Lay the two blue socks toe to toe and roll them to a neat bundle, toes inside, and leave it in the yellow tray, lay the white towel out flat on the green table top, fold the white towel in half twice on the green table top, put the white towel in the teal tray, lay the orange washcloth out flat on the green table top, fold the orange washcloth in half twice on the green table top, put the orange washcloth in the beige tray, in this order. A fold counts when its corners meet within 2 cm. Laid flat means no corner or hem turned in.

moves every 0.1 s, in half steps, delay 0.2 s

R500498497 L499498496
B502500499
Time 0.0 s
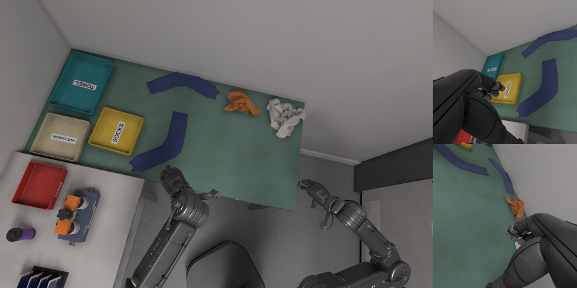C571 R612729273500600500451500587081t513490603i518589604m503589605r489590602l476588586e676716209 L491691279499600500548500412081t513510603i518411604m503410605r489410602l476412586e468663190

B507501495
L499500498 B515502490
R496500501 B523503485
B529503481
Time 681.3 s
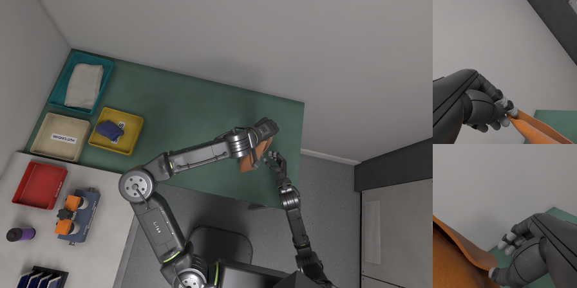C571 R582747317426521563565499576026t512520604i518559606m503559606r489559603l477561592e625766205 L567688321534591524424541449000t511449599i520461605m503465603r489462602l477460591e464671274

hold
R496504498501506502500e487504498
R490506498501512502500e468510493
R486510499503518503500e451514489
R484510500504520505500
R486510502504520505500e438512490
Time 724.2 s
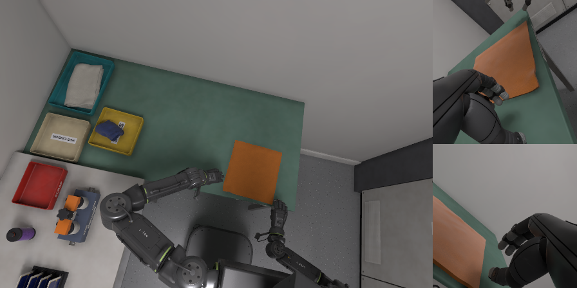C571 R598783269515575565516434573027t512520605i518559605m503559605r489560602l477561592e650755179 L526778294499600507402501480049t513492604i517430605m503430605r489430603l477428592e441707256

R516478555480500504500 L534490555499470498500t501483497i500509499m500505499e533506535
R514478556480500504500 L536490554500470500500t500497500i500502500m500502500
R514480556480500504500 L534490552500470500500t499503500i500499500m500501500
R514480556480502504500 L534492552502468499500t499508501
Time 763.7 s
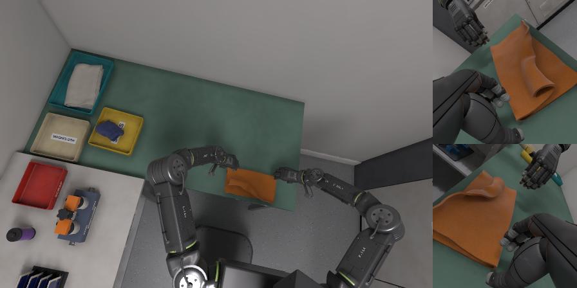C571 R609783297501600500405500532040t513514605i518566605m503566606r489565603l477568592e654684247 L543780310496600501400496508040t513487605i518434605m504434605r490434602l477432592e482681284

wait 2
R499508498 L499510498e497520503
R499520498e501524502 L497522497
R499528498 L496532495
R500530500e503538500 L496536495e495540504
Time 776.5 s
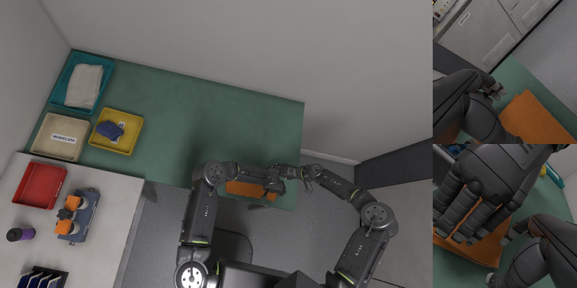C571 R610784302500600501404500528061t513512604i518566605m504607599r487604594l472596580e651687249 L597783283487599504404487525070t512502605i518420605m504419605r490419602l476419589e515702286

Rm500505498r500506497
Rm500505498r500505497
Rm500505497
Rm500504498
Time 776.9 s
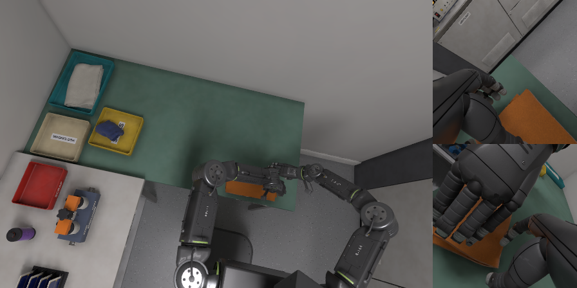C571 R610784302500600501404500528065t513513604i518566605m504615596r487613590l470600576e651687249 L597783283487599504404487525070t512502605i518420605m504419605r490419602l476419589e515702286

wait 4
R497496497
hold
hold
R499498498
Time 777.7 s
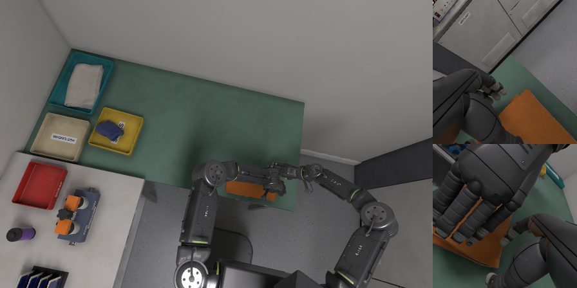C571 R609784302500600501404500528068t513512604i518566605m504620594r487615589l470600576e651687249 L597783283487599504404487525070t512502605i518420605m504419605r490419602l476419589e515702286

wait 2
R500506497 L500510497
R502514493 L502520496
R503522492e506526498 L503528497
R503524492 L503530497
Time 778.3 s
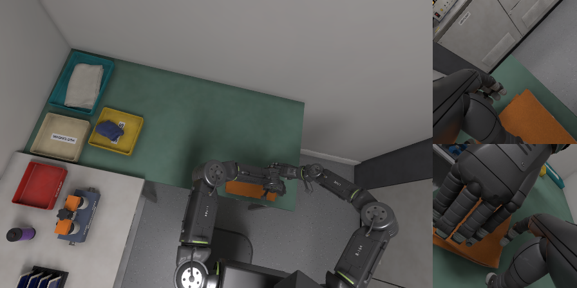C571 R610784302500600501404500528068t513512604i518566605m504620594r487615589l470600576e651687249 L597783283487599504404487525070t512502605i518420605m504419605r490419602l476419589e515702286

R502526490e509532495 L504532499
R502524490 L503530500
R502522493e506530498 L502526499
R499520496 L500522497
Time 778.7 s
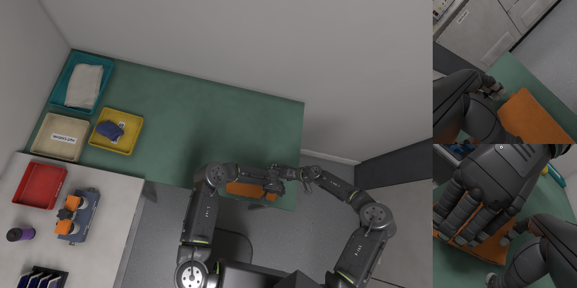C571 R610788301500600500404500528068t513512604i518566605m504620594r487615589l470600576e652690248 L598788283487599504404487525070t512502605i518420605m504419605r490419602l476419589e516706285

R499518498e502528499 L499518496e505514496
R496518498 L497514497
L497510497
hold
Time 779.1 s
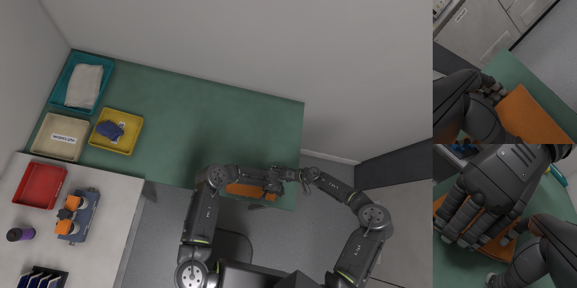C571 R611792300500600500404500528068t513512604i518566605m504620594r487615589l470600576e653694248 L598792283487599504404487525070t512502605i518420605m504419605r490419602l476419589e517709284

hold
hold
R500500500e500510500 L497500500
R501502502
R500502503e502516499
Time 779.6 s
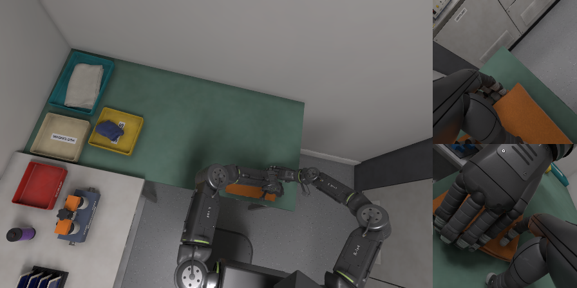C571 R610793300500600501404500528068t513512604i518566605m504620594r487615589l470600576e653696248 L598793283487599504404487525070t512502605i517420605m503420605r490419602l476419589e518710284

R500500506
R498500507e500516497
R499498508
R499498508e500516497
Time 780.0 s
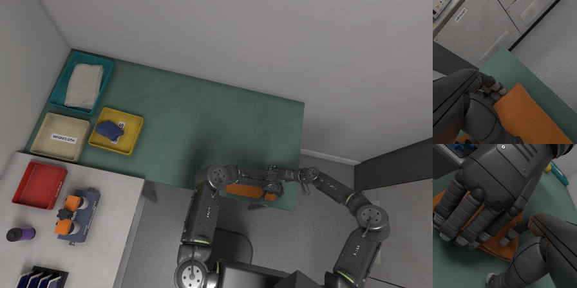C571 R611794301500600501404500528068t513512604i518566605m504620594r487615589l470600576e654698247 L598793283487599504404487525070t512502605i518420605m504419605r490419602l476419589e517710284

R499500508
R501498510
R501498510e499514498
Lm499500501
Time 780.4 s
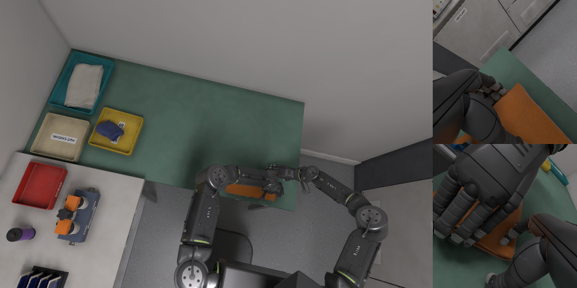C571 R611794302500600500404500528068t513512604i518566605m504620594r487615589l470600576e654700247 L598793283487599504404487525070t512502605i517420605m504419605r490419602l476419589e518710284

hold
hold
Li501499500
hold
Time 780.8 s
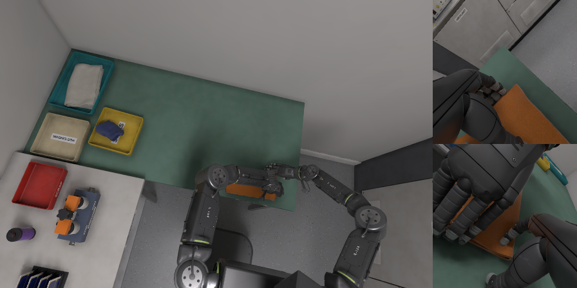C571 R611794304500600501404500528068t513512604i518566605m504620594r487615589l470600576e654701247 L598793283487599504404487525070t512502605i517420605m503420606r490419602l476419589e518710284

Lm500499500
hold
R498498501
R500498506 L500500497
R501498507
R502498509
R502498509 L500500497
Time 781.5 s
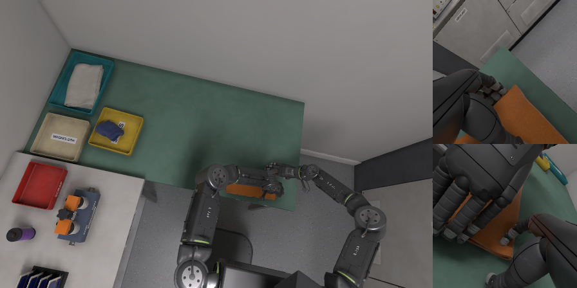C571 R611794304500600501404500528068t513512604i518566605m504620594r487615589l470600576e654701247 L598793283487599504404487525070t512502605i518419605m503419606r490419602l476419589e518710284

R501498510
R499500508 Lm500500499
R499500508
hold
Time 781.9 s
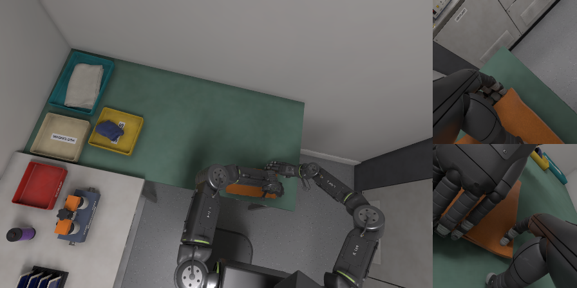C571 R612793306500600501404500528068t513512604i518566605m504620594r487615589l470600576e653702247 L599793283487599504404487525070t512502605i518419605m503419606r490419602l476419589e518710284

hold
Li500499500
Lm500500501
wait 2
R497498497
R499496496
R499496493
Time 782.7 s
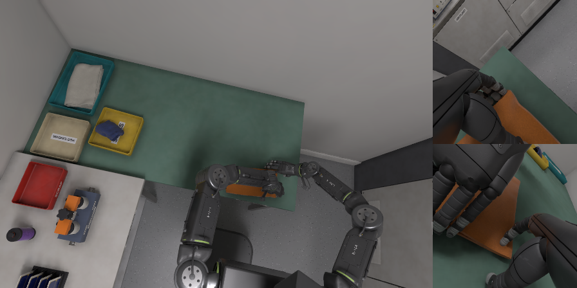C571 R612794307500600501404500528068t513512604i518566605m504620594r487615589l470600576e652702248 L599793283487599504404487525070t512502605i518420606m503419605r490419602l476419589e518710284

R499496493
R499488493 Li499499499
R498480494e507492496 L497498497
R498472494 L500488497m500500499
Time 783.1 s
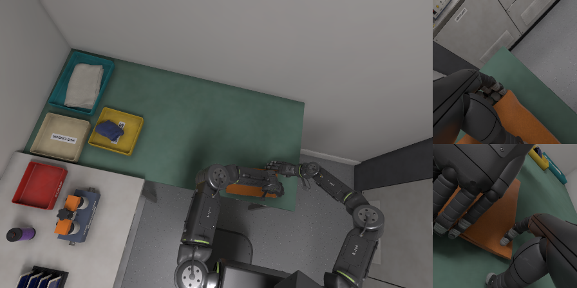C571 R612793306500600501404500528068t513512604i518566605m504620594r487615589l470600576e653702248 L599793283487599504404487525070t512502605i518420606m503419605r490419602l476419589e518710284

R499470496e510490494 L502478499i500499500
R497468497 L504468499
R497470497 L504466499i501500501
R497478497 L502474499m500500501
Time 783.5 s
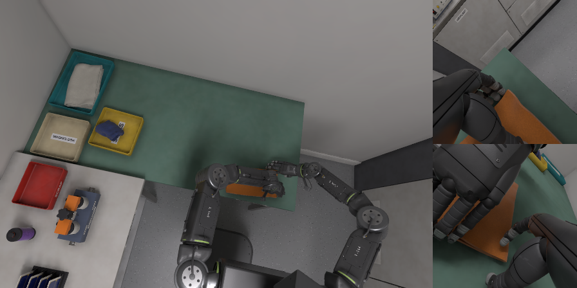C571 R612789306500600501404500528068t513512604i518566605m504620594r487615589l470600576e654700246 L599791283487599504404487525070t512502605i517418605m503419605r490419602l476419589e518709284

hold
Li500501500
hold
hold
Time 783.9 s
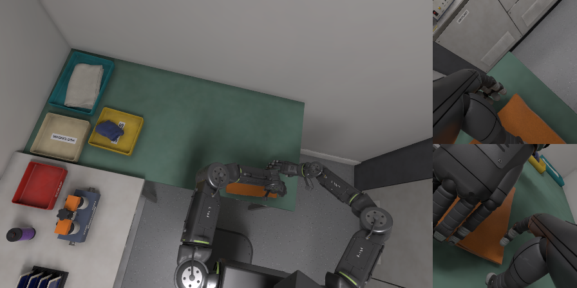C571 R612786306500600501404500528068t513512604i518566605m504620594r487615589l470600576e655697246 L600788283487599504404487525070t512502605i518419606m503419605r490419602l476419589e518706285

R494500500501494504500t500496500i500497500m500480510r503478512l504493507 L507500496501496502500t500499500i500502500m500502500r500502500l500501500
R490502501502490509500t500501500i500495500m500461511r503467513l506482513 L516500497501492502500t500493500i500507500m500508500r500508500l501506502
R487504500502486514500t500505500m500462508r502468510l506480513 L523500496501488504500t500490500i500511500m500511500r500511500l501508502
R487506500503484516500m500477502l503486508 L524502498501488504500t500490500i500511500m500512500r500511500l500512502
R487508500503482516500m500490500r500488500l501493503 L521504497501486504500t500491500i500511500m500512500r500511500l500513501
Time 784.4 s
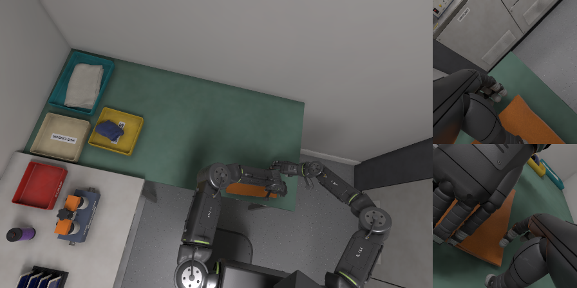C571 R611787306497600501403497525053t513512604i518562605m504592604r489589601l475589585e655699246 L601788283486599504404486523061t513498605i518424606m503424606r490424602l477422590e519706284

R487510500504482517500t500503500m500490500r500489500l500492502 L519506494501486504500t500491500i500510500m500506500r500505500l500506500
R492510499504482517500t500498500m500488500r500489500l500490502 L515506495501486504500t500491500i500505500m500506500r500505500l500505500e519510492
R494512500503484516500t500499500m500488500r500488500l500487501 L510506497501486504500t500497499i500503499m500503499r500504500
R497514497502490511500t500498500m500498500r500494500l500490500 L505508496t501483496i500511498m500507498
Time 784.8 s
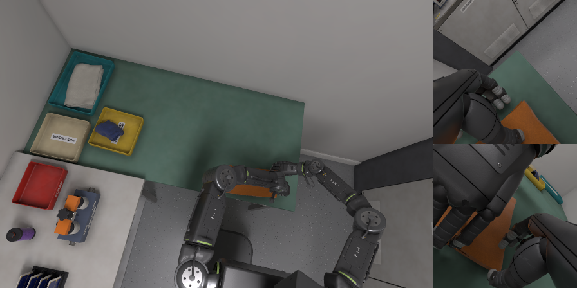C571 R609788306488599502402488515037t513517604i518561605m504573605r489571602l477575591e654705246 L605789283483599503403483515037t513486605i518438606m503436606r490435602l477435592e524706283

R496516498t501511498i500494499m500501500r500495500 L500510497t500498500i500502500m500501500
R496518498t500500501i500500501m500498500l500499500 L499514498t501487497i500506499m500503499e499522496
R497520497t500500501i500501500m500496500l500499500 L499516498t500506501i500495501m500498501
R499522498m500496500 L499520498e496534493
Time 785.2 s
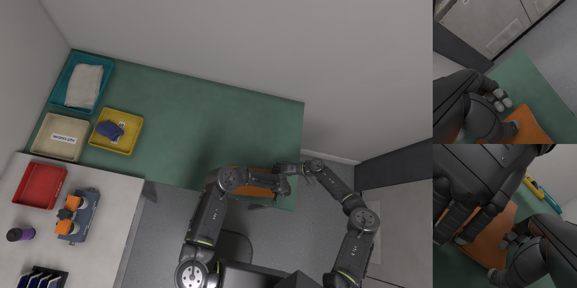C571 R608790307482598502402482510030t513520604i518558605m504567605r489562602l477563592e653710246 L606790282481598502402481510022t513477604i518444605m503441605r490439602l477437592e526707282

R499524498t500505499i500498499m500499500 L499522498
Rt500500499i500501500m500497500
Rt500499500
R496502498 L497502497
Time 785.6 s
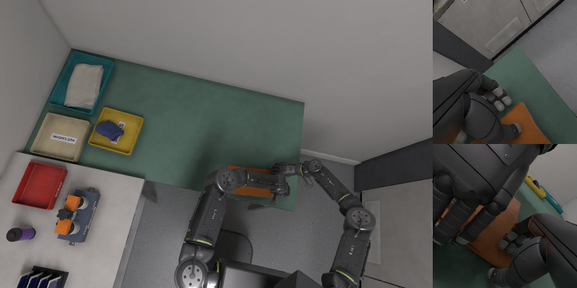C571 R609794307481598502402481510029t513520604i518559605m504563605r489561602l477563592e651713246 L606793282481598502402481510028t513481604i518440605m503440605r490439602l477437592e526711281

hold
Li500499500
R499502498
Rt500498500
R499504498 L496502498500500497500
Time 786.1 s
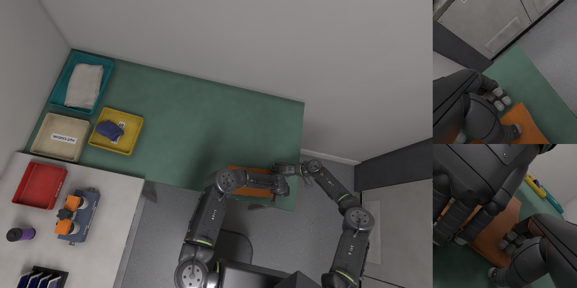C571 R608795307482598502402482509029t513519604i518561605m504561605r489561602l477563592e651714246 L606794282482598503402481510029t513481604i518440605m503440605r490439602l477437592e526713281

R499506498500500497500t499497500 L496504498499500496500t500501501i500498500
L496504498500500494500
R499508498t499496501 L496504498500500494500
R499508498m499500500
Rt499496501 Lm500499500
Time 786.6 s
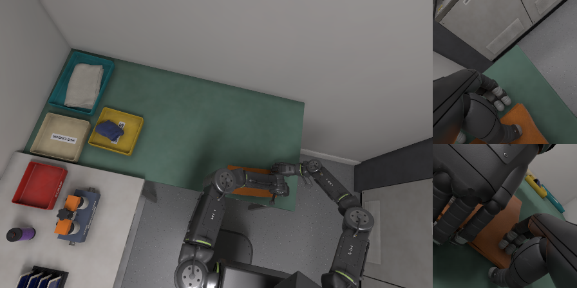C571 R608795307483598502402483509029t513519604i518561605m504561605r489561602l477563592e650714246 L606794282484599503402484510029t513482605i517440605m503440605r490439602l477437592e525713281

Rt499495501i500500501 Lt500501500
Rm500499501 Li501497501
hold
Rt498494501
Rt499499501i500495500m500496500r500497500l500497500 L497504500t500496500i500500501m500503500r500503500l500503500
R497508497t499502500i500493499m500493499r500494500l500495500 L496504501500500503500t500494500i500504500m500505500r500506500l500505500
R496508498501498504500t499503500l500495500 L494504500500500506500t500494500i500505500m500505500l500505500
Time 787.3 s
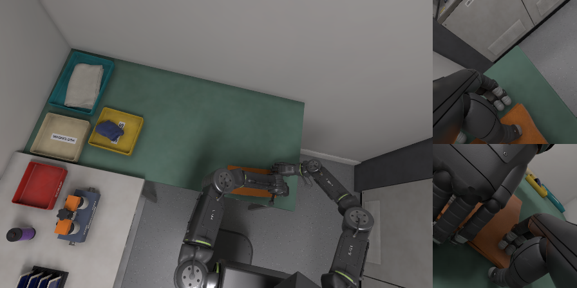C571 R608795307483599502402483510028t513519604i518560606m503560606r489561602l477563592e650714247 L606794282485599503402485510030t513482605i518440605m503439605r490439602l477437592e524713281

R496508498501498507500t499504500r500495500l500496500 L493506501499500508500t500497500i500504500m500502500r500505500l500505500
R493508498499500508500 L492504499501500510500t501494499i500503500m500501500r500505500l500505500
R493508498499500508500t499504500r500499500 L492504499501500510500t501489497i500505499m500503499r500505500l500505500e507506496
R490508498501500510500t500502500r500496500l500495500 L492504499501500510500t501488497
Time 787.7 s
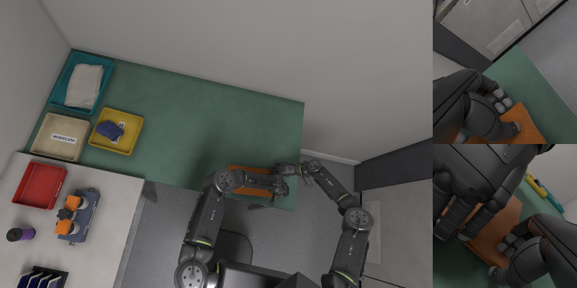C571 R608795307482598503402482509021t513521604i518554605m503554605r489555602l477557592e650714247 L606794282483599502402483510021t512478605i518444605m503444605r490445603l477443592e524713281

R490508498502500509500t501506498i500496499m500498499r500494500l500494500 L492504499501500510500t501490497i500505499m500503499l500502500e505514493
R492508497502500509500t501509498i500495499m500497499 L493502501501500510500r500502499l500502500
L494502500
Ri500496499m500498500l500499500 Lt501497499i500501500
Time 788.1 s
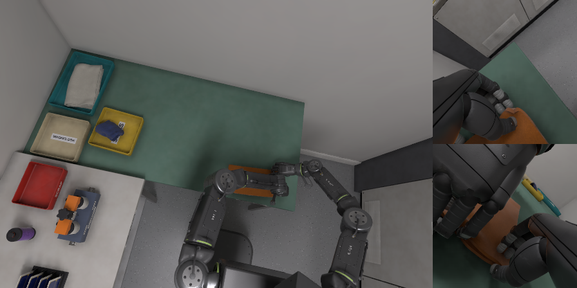C571 R608795307478597503403477509016t513525604i518553605m503553605r489551603l476552592e650716246 L605794282478598503403478510010t512470603i518448604m503446604r490449603l477448592e525714281

Ri500496499m500498500r500499500l500498500 L496502498501500502500t501499500i500499500r500502500
Rm500498500r500498500 Lt501501500
Rt499500500i500498500l500498500 Lt501502501m500500501
R499504498t499499500 Lt501502501i500498501
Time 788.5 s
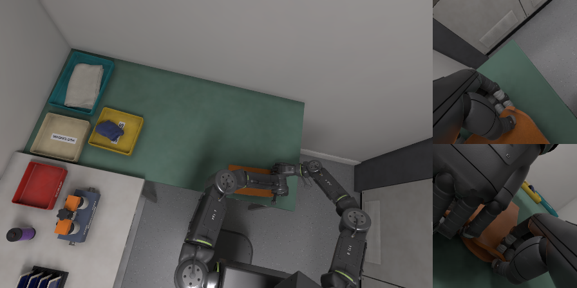C571 R607795307475597503404475509008t514530603i518550604m503551604r489548602l476550592e650717246 L605795283475597503404475510007t512468603i518450604m503447604r490450602l476449592e526714280

Rt499498501r500499500
Rt499497501i500499500m500499500l501499500 Ll500501500
Rt499499501 Lt501499500i500499500r500501500
Rt499505499i500496499m500497500 Lt501493498i500503499m500502499
R496504498t500511496i499492498m501495499r500499500 Lt502486495i500506498m500504498
Rt500514495i499491497m501494499l500499500 Lt502484494i499507498
Ri499491497m500494498r500498500l500498500 L497500497i499506498m500503499r500502500l500501500
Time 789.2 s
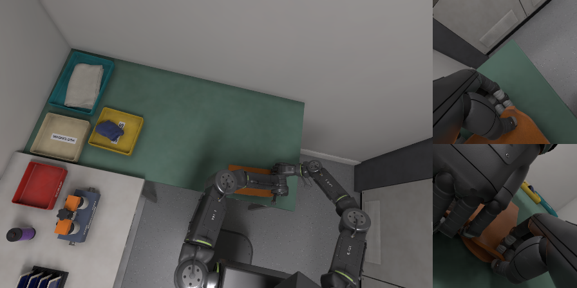C571 R607795307475597503404474509007t514530603i518550605m503550605r489546602l477547592e649717246 L604795283475597503404475510009t512470603i518449604m503448605r490451603l476450592e526714280

Rt500512495i500491497 L497500497
Rt500512495m500495498r500498500 Li500507498
Rl500499500 Lm500502500
R497502497t500513495i499491497m501494498 L496500498t503488496i500508498r500502499l501501500
R497498497499500496500i499490497l500499500 L496494498500500497500
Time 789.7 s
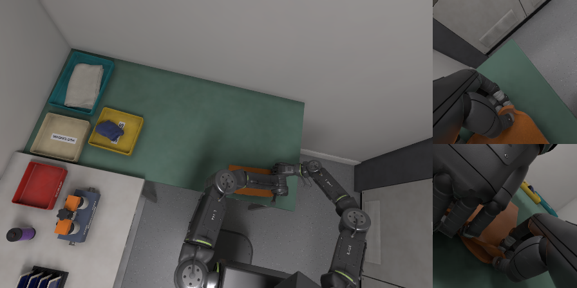C571 R606795307475597503404474509002t515533602i518547605m503548604r489543602l477545592e649717246 L604795283475597503404475510001t511465602i517451604m503451604r490452603l476451592e526714280

R496490495499500493500r500499500 L494488500499500493500t503488495i500508497m501503499l500502500
R495484497498500491500m500494498l500499500 L494482500498500491500t503487495i500509497r500503500
R493480498499500490500t500514494i500490496r500499500l500499500 L493480498498500491500
R493476498499500490500t500515494r500499500l500499500 L493478498499500490500l500501500
R494476500499500490500i499490496l500499500 L492476497499500490500i499510497m500504499
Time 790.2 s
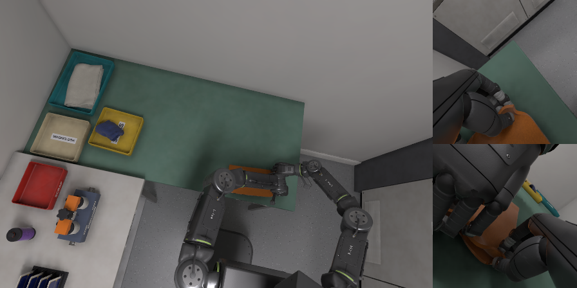C571 R606794307477597503403477509001t515533603i517546605m504546604r489542602l477544592e650715246 L604793283477597503403477510000t512464602i518451605m504452604r489453602l477453592e524714281

R496476498499500490500 L493476498499500490500
R496478498498500491500m500496499r500499500l500499500 L493478498498500491500
R496484498 L494484500t503487494i499510496m500504499r500501500l500501500
R496488498500500497500i500489496 L496490498500500497500
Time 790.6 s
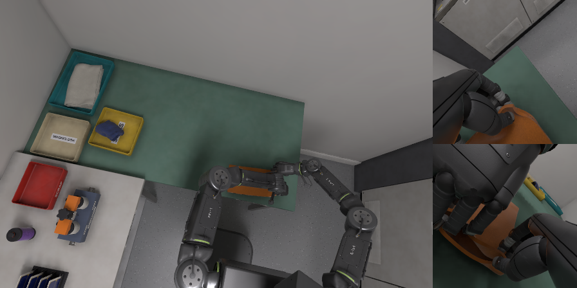C571 R606791307482598503402482509000t514534603i517546605m503544604r489541602l477543592e651710247 L603790282483598503402482510000t512463603i518451605m504452604r490455602l477454592e520712283

Rt501515494l500499500 Lt503486494
Rm501497499r500499500 L497498497i499510496
hold
Rt500515494i498488495m501496498
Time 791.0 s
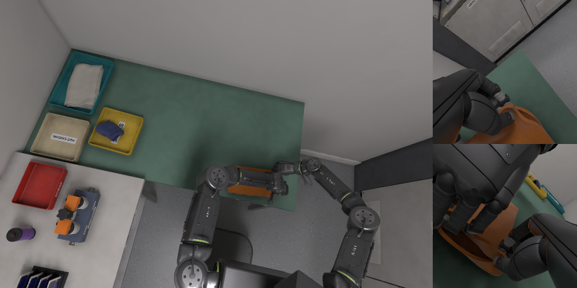C571 R605789307485599502402485509000t514534603i518547605m503543604r489540603l477542592e652708247 L603788283485599502402485510000t512463603i518451605m504453605r490456602l476455592e518711283

hold
hold
Rl500499500
hold
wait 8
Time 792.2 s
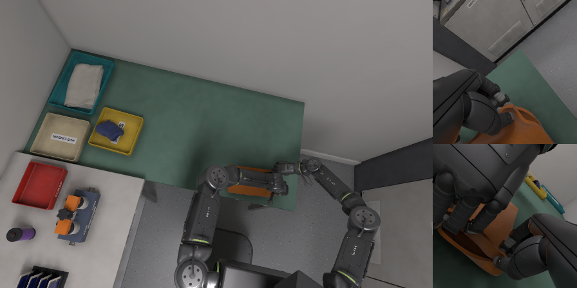C571 R605789307485599502402485509000t514535603i517547606m504543604r489540603l477540592e652708247 L603788283485599502402485510000t512463603i517451605m504453605r490456602l476455592e518711283

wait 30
R487488498500500494500 L487486500499500493500
R475476498501500489500 L477474501500500487500
R465466499501500486500 L466466503498500483500
R459460498503500485500 L460462500497500481500
R459460498501500483500 L459462501497500481500l500501500
R460462500501500483500 L459462498497500481500
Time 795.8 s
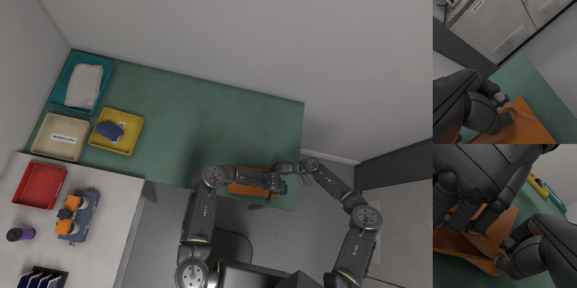C571 R603786307489599503401489509000t514535603i517547606m504543604r489540603l477540592e652704248 L601785283490599502401490510000t512463603i517451605m504453605r490456602l476455592e513710285

R459462501501500483500 L457464500497500481500m500504498
R459464501503500485500 L457466500497500481500
R457464500503502485500 L456468501499500480500
R455466499501502483500 L456470501499500480500i500511496
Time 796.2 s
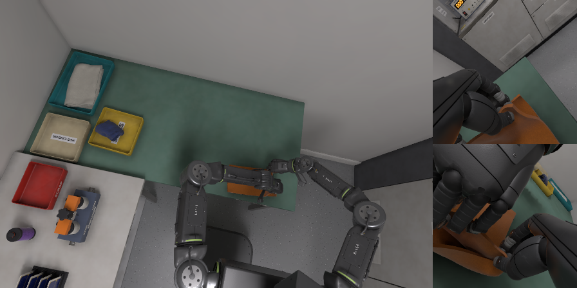C571 R597780307498600503400498509000t514535603i517547606m504543604r489540603l477540592e649696251 L595779283500600501401500510000t512463603i517451605m504453605r490456602l476455592e502709286

R456466501503500482500e460458521 L454470502497500479500
R456468501503500482500 L454472502497500479500
R456470501503500482500e462470517 L455472499497500479500r500501500
R454470502504502483500 L455472499497500479500
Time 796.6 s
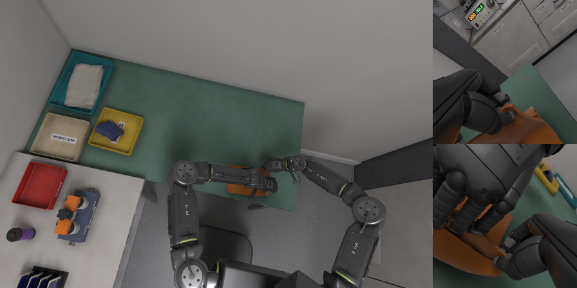C571 R591775308507600504401507510000t514535603i517547606m504543604r489540603l477540592e643687254 L588774284511599500401511510000t512463603i518451605m504453605r490456602l476456592e490709285

R453472504504502483500e453472516 L453474501497500479500
R456474504504502483500 L454476502499500480500e435508477
R467482502 L467484502500500484500
L482490500
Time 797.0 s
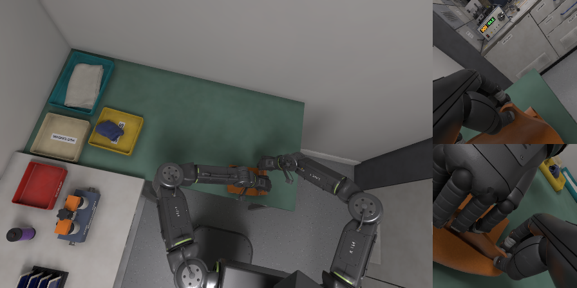C571 R584770309517598506402516511000t514535603i517547606m504543604r489540603l477540592e637681257 L581770285523597498403523510000t512463602i519451605m504453605r490457602l476456592e478709282

hold
hold
hold
hold
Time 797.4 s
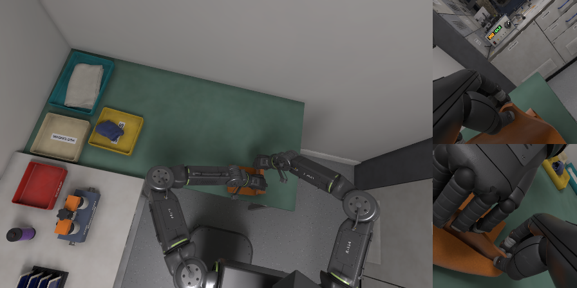C571 R580768309522597507403521511000t514535603i517547606m504543604r489540603l477540592e632678258 L577768285530595498405530510000t512463602i519451605m504453605r490457602l476456592e472710280

hold
hold
hold
L503498495
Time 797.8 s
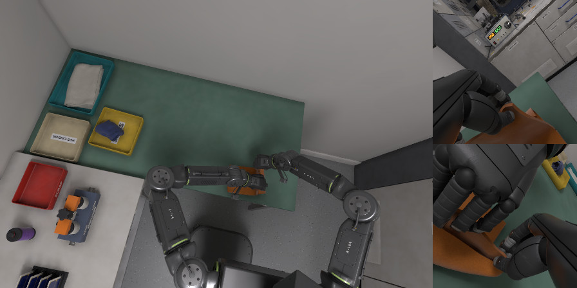C571 R580768309522597507403521511000t514535603i517547606m504543604r489540603l477540592e632678258 L577768285530595498405530510000t512463602i519451605m504453605r490457602l476456592e472710280

hold
hold
hold
hold
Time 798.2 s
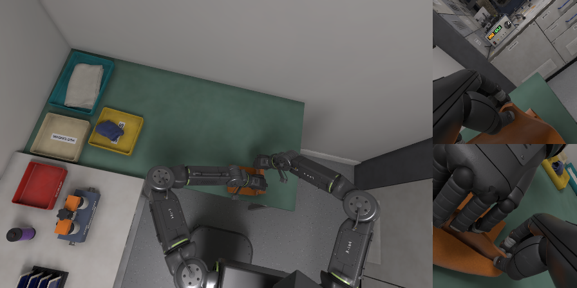C571 R580768309522597507403521511000t514535603i517547606m504543604r489540603l477540592e632678258 L577768285530595498405530510000t512463602i519451605m504453605r490457602l476456592e472710280

R489500499502500493500e487508506 L487500498499500493500
R476504500502500487500e472506511 L473502499498500486500
R463506500504502483500e458506515 L463506497497500481500
R459508501504502480500e452506518 L459510498497500479500
R459510501504502480500 L460512500499500477500
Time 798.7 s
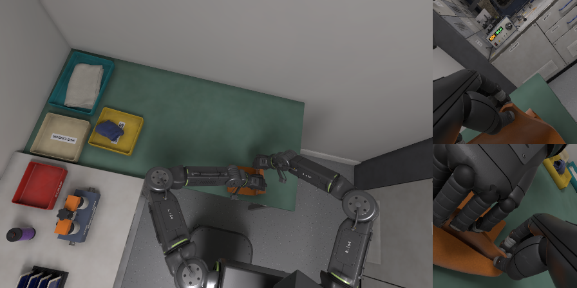C571 R579769309524597507403524511000t514535603i517547606m504543604r489540603l477540592e630678259 L576768285533595498406533510000t512463602i519451605m504453605r490457602l476456592e470712279

R460514503506502482500e448512516 L462514501498500476500
R462518501506502482500e449518515 L462518501499500477500
R462518501506502482500e451524513 L462522501497500479500
R462520501507502481500e449526512 L460526503497500479500
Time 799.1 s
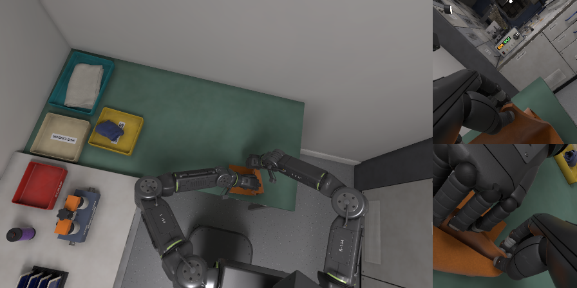C571 R573770310535593509407533513000t514534603i517547606m504543604r489540603l477540592e622679262 L570769285544590496411544510000t512462602i519451605m504453605r489457603l476456592e462720271

R463524500507504481500e449532512 L462530501499500477500
R463530500504504480500e448540510 L462532501500500479500
R464530502506504482500e453544509 L464532502499500480500
R474522501 L474522501
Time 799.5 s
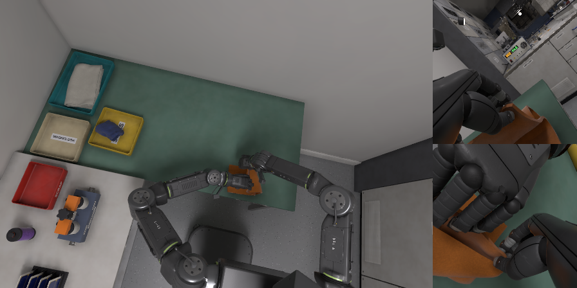C571 R567774311544589511411543516000t514534603i517547606m504543604r489540603l477540592e614682264 L564773286554584495417555509000t512462602i519450605m504453605r489457603l476455592e457730262

L487512500501498492500
hold
hold
L502500496500500500500
